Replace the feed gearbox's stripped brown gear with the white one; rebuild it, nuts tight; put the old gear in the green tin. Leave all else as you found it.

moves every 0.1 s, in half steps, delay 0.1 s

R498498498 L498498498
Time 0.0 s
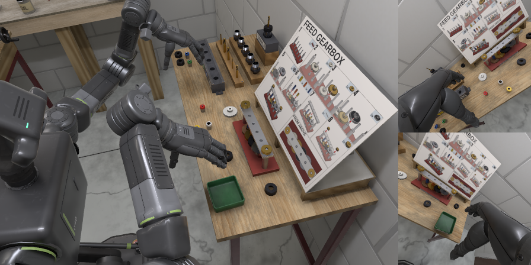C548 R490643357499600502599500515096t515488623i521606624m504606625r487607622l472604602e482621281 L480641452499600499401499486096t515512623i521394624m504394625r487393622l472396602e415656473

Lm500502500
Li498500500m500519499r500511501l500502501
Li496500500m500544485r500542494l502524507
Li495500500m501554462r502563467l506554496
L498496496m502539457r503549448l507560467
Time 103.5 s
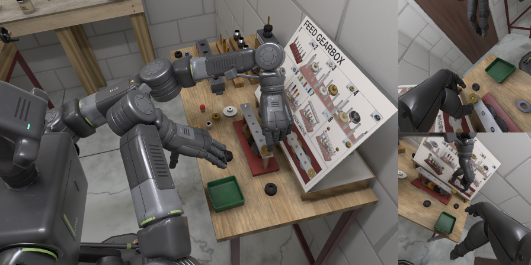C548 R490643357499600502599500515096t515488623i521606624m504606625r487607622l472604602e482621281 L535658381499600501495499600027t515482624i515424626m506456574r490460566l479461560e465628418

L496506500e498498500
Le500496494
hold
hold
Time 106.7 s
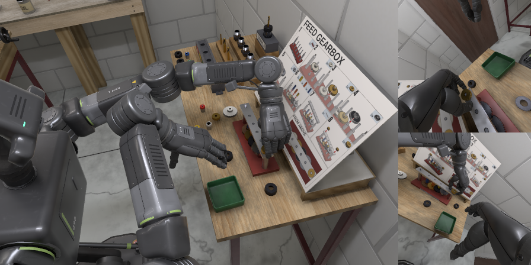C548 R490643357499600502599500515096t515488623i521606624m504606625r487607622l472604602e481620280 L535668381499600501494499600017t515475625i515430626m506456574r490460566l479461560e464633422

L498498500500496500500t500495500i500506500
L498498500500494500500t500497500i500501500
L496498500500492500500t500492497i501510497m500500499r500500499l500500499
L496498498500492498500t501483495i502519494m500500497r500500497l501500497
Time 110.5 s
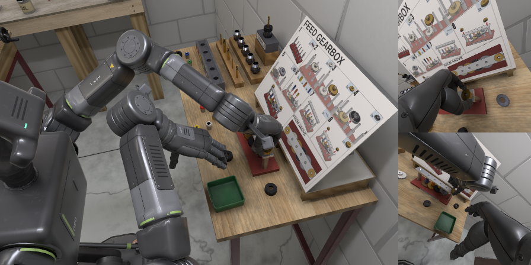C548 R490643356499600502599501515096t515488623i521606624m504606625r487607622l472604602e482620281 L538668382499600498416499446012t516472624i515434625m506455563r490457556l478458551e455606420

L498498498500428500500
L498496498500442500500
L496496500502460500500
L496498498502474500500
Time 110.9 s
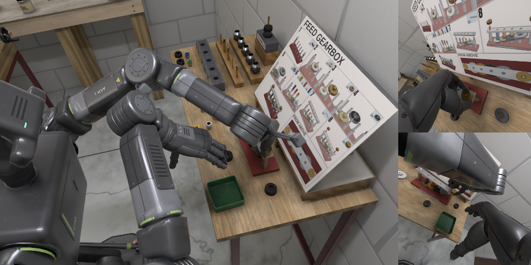C548 R490643356499600502599500515096t515488623i521606624m504606625r487607622l472604602e482620281 L539668383500600498455499411012t515472624i515434625m506455563r490457556l478458551e461611407

L496498498500486500500
hold
hold
L496496498500502500500t500492498i502508498
L498498498500504500500t500499500i500501500
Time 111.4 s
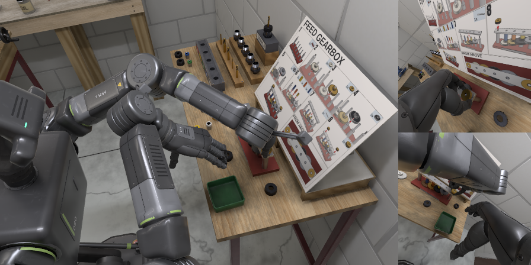C548 R490643357499600502599500515096t515488623i521606624m504606625r487607622l472604602e482620281 L539668383501600499467499406012t516472624i515434625m506455563r490457556l478458551e462613403

L498498500500512500500t500501500i500499500
L498496500500520500500t500502500i500499500
L496496500500536500500t500502500i500499500e488484531
L498498500500552500500t500503500i500498500e482480550
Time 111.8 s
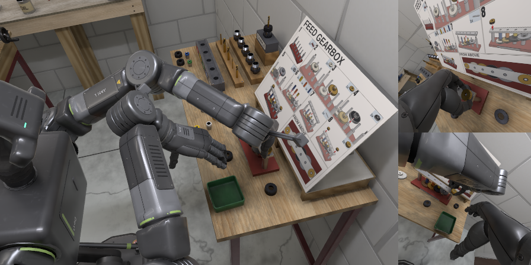C548 R490643356499600502599500515096t515488623i521606624m504606625r487607622l472604602e482620281 L539668382500600499456499410016t516474624i515431626m506455563r490457556l478458551e462612405

L498498502500572500500t500505500i500496500m500501504r500501502l500501501e480486572
L498496502498586500500m500502507r500500504l500501503e475492586
L496502500498594500500i500498500m500502507r500501504l500501503e475508590
L498496500498598500500m500500506r500503504l501501506e475518588
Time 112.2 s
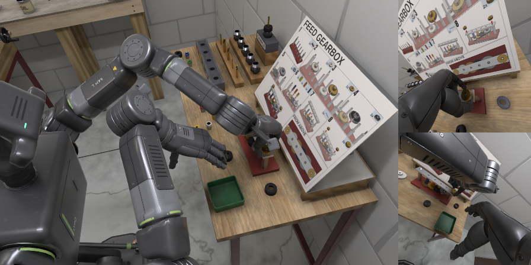C548 R490643356499600502599500515096t515488623i521606624m504606625r487607622l472604602e482620281 L539668382499600499421499439021t515478624i515428626m506456567r490458558l478459552e457609419

L498498500500598500500i500501500m500499505r500502504l501501505e480534582
L498496500500598498500m500500502r500502503e488546571
L496498500498596498500m500500502r500500502e493554559
L498498502498590500500r500500502l500501501
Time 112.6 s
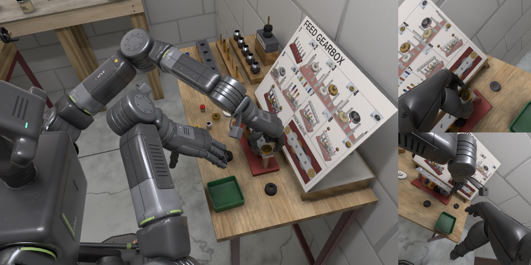C548 R490643357499600502599500515096t515488623i521606624m504606625r487607622l472604602e482620281 L537668380499600500401499516022t515479624i515428626m506457573r490460564l479460558e452614436

L500498500498590500500e520584520
L500496500498592500500e530592500
L496502500500594500500r500499501
L498502498500594500500
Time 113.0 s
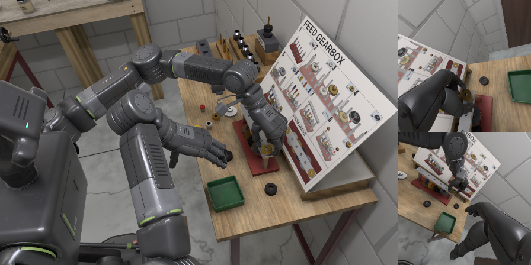C548 R490643357499600502599500515096t515488623i521606624m504606625r487607622l472604602e482620281 L536667381499600500433499574022t515479624i515428626m506457574r490460565l479461559e455630441

L498498496500584500500
L496498496500570500500
L496498498500550500500
L498498498500532500500
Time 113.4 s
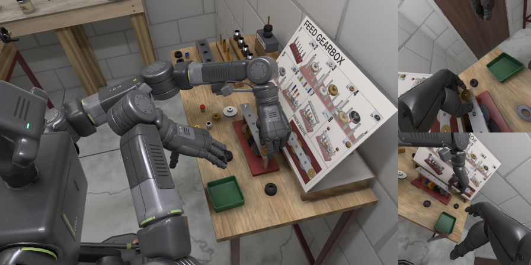C548 R490643357499600502599500515096t515488623i521606624m504606625r487607622l472604602e482620281 L535668381499600500484499599022t515479624i515428626m506457574r490459566l479461559e463637429

L498498500500516500500
hold
L496498500502502498500
L496498498
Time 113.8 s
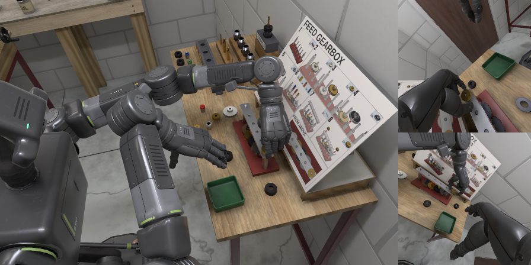C548 R490643357499600502599500515096t515488623i521606624m504606625r487607622l472604602e482620281 L534668381499600500494500600022t515479624i515428626m506457574r490459566l479461559e465636422

L498498498500500500500
hold
hold
L496498500500498500500t499499500i500502500
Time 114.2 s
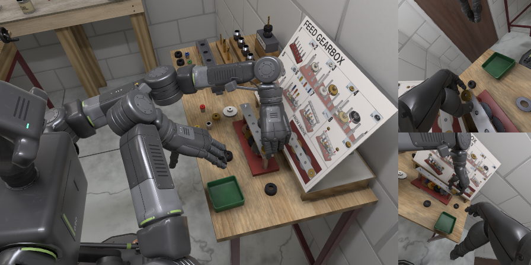C548 R490643357499600502599500515096t515488623i521606624m504606625r487607622l472604602e482620281 L535668381499600501495499600022t515479624i515428626m506457574r490459566l479461559e465636422

L496498500500496500500t499495500i500506500
L498498500500492500500t500495500i500506500
L498496500500486500500t500495500i500506500
L498496498502472500500t500496500i500502500e485496535
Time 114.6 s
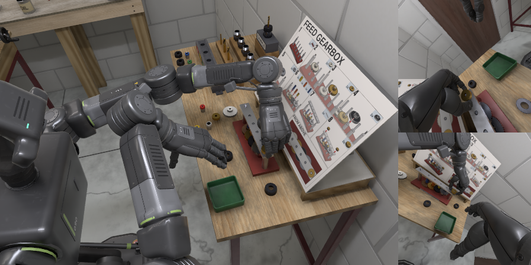C548 R490643357499600502599500515096t515488623i521606624m504606625r487607622l472604602e482621281 L535668381499600500491500600015t515474624i515432626m506457574r490459566l479461559e465637423

L498498500502456500500t500500499i500503499e478494552
L498496500500438500500t501495499i501508498m500500499r500500499e471492563
L498496500500424498500t502489497i502513496m500500497r500500497l501499498e465486563
L498496500500416498500t502485496i502516495e466474553
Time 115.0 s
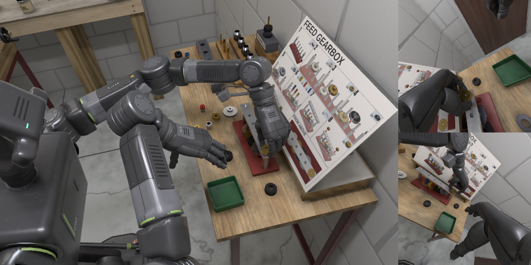C548 R490643357499600502599500515096t515488623i521606624m504606625r487607622l472604602e482620281 L535668381498600501462498592014t514474624i515433626m506457574r490459566l479461559e460635434

L498496500500412498500m500500497r500500497l501499497e471462536
L498498500500410498500t502487497m500500497r500500497e477456518
L498496500500410500500m500500497r500500497l500500498e486448497
L498496500500412500500m500500497r500500497l500500498
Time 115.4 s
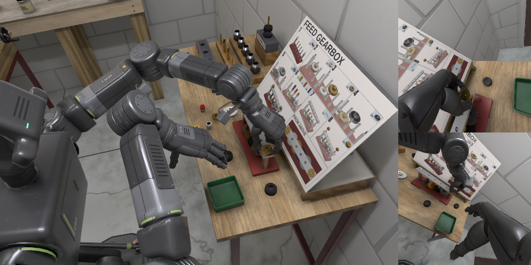C548 R490643357499600502599501515096t515488623i521606624m504606625r487607622l472604602e482621281 L537668380499600500414499552012t515472624i515434625m507457570r490459562l479460556e454628442

L498498500500410500500
L498496500502410500500m500500497r500499497l500499498
L498498498502408500500e521464432
L498498500502410500500m500500497r500499498l500499498e524472424
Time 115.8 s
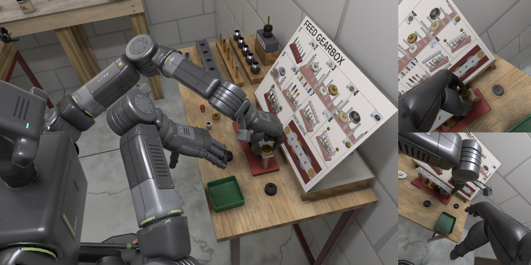C548 R490643357499600502599501515096t515488623i521606624m504606625r487607622l472604602e482620281 L538668381499600498401499489012t515472624i515434625m507457567r490459559l479460554e454619435

L498498500502410500500e526484418
L498498500502412500500e529498413
L498498498502418500500m500499499r499499499l500499499e525506416
L498498498502434500500e520508426
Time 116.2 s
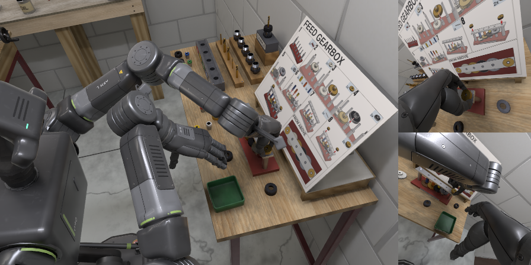C548 R490643356499600502599500515096t515488623i521606624m504606625r487607622l472604602e482621281 L539668382500600498434499425012t516473624i515434625m507457564r490458557l478459552e460615419

L496498498502448502500
L496496500500464500500
L496498500500478500500
L496496500500490500500
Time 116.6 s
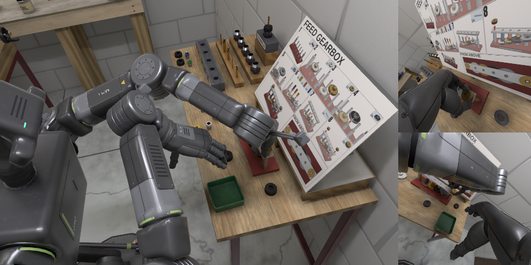C548 R490643356499600502599501515096t515488623i521606624m504606625r487607622l472604602e482620281 L539668383501600499463499407013t515473624i515434625m507456563r490458556l478458551e463616407

hold
hold
Lt500493498i501508498
L498498500500502500500t499500500i500501500
L498498500500508500500t500501500i500499500
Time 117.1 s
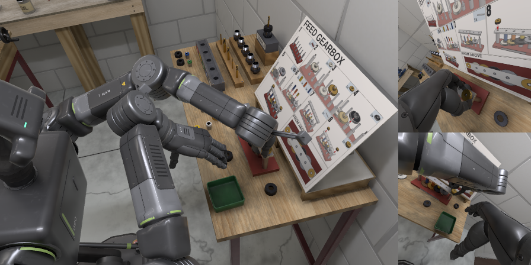C548 R490643356499600502599501515096t515488623i521606624m504606625r487607622l472604602e482620281 L539668383500600499466499406013t516473624i515434625m507456563r490458556l478458551e464617406

L496498500500518500500t500501500i500499500
L496498500500536500500t500502500i500498500
L498498500500554500500t500503500i500498500
L498498500500572500500t500504500i500496500e480490570
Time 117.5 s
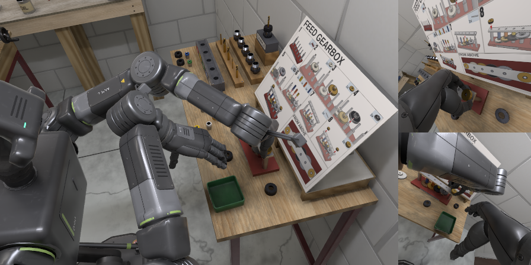C548 R490643356499600502599500515096t515488623i521606624m504606625r487607622l472604602e482620281 L539668383500600499452499412016t515475624i515432625m507456563r490458556l478458551e463616410

L498498500500586500500i500497500m500500501r500500501l500500501e474494580
L498498502500594500500m500501506r500500502l501502503e473506586
L498496500498596500500r500502506l501503504e475522584
L498496500498598500500m500500506r500501504l500501504e478534576
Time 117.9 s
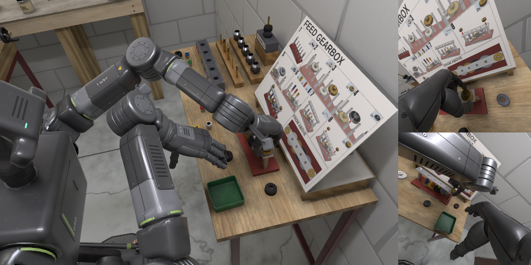C548 R490643356499600502599501515096t515488623i521606624m504606625r487607622l472604602e482620281 L538668381499600500411499455021t515478624i515428625m507456565r490458557l478458552e457615427

L498500500498598500500m500500506l500500503e483542566
L500496500498596498500r500500502l500500503e488544549
L498498500498590498500e500550530
L498496500498590500500r500500502e509552511
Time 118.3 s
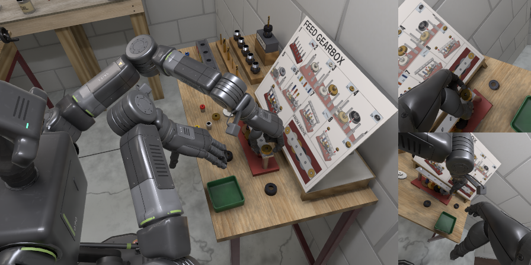C548 R490643357499600502599501515096t515488623i521606624m504606625r487607622l472604602e482621281 L537668381498600500401498516021t515478624i515428625m507457572r490459562l478460557e453623440

L498500498498588500500r500500502l501500501e523566492
L500498498500590500500r500500502e532560469
L498502500500592500500e538542447
L498496498500586500500r500501501l500501501
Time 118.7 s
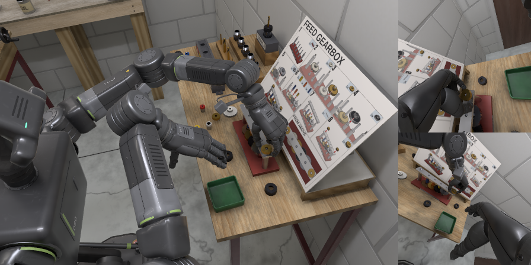C548 R490643357499600502599501515096t515488623i521606624m504606625r487607622l472604602e482621281 L536668381498600501438498578021t515478624i515428625m507457574r490459565l479460559e457635439

L496498496500572500500
L496498496500552500500
L498498498500534498500
L498498500502518498500
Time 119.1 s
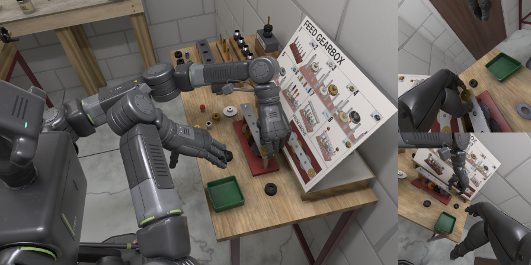C548 R490643357499600502599500515096t515488623i521606624m504606625r487607622l472604602e482620281 L535668381499600500486500599021t515478624i515428625m507457574r490460566l479461560e464637425

hold
hold
L496498498500500500500
hold
hold
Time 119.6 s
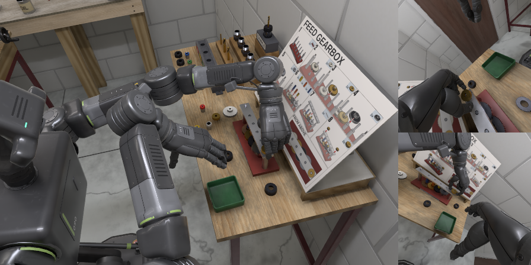C548 R490643357499600502599500515096t515488623i521606624m504606625r487607622l472604602e482620281 L534668381499600501495499600021t515478624i515428625m507457574r490460566l479461560e465636422

Li500501500
L498498500t499495500i500506500
L498498500500498500500
L498498498500492500500t500496500i500506500
L496496498500484500500t500496500i500506500
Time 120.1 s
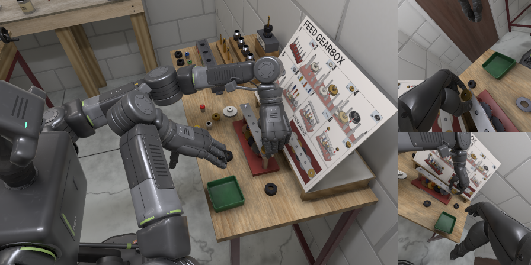C548 R490643357499600502599500515096t515488623i521606624m504606625r487607622l472604602e482620281 L535668381499600501493499600015t515474624i515432626m507457574r490460566l479461560e465637422

L496496500500470500500t501499499i501503499
L496496500500456500500t501493499i501508498m500500499r500499499l500499499e478500554
L498498502500440500500t502488497i502513496m500500497r500500497l501500497e471492563
L498496502500426500500t502486497i502514496l501500497
